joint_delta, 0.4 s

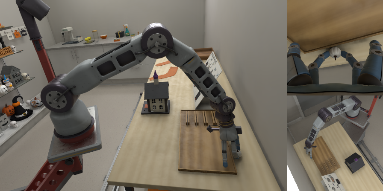R joints 16 63 83 -17 23 -48, 844 -219 27, 17 -17 -97, 69 73 0, 126, tips 18 -95 135, 18 93 137, -18 23 149, -18 -23 149. Torso joints 558. Base. Camera 358 -757 702, 18 87 -46, 96 -26 -12

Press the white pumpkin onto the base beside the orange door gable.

R501467512514520484499t500500500i500499500m500490498r500510498 B500500500
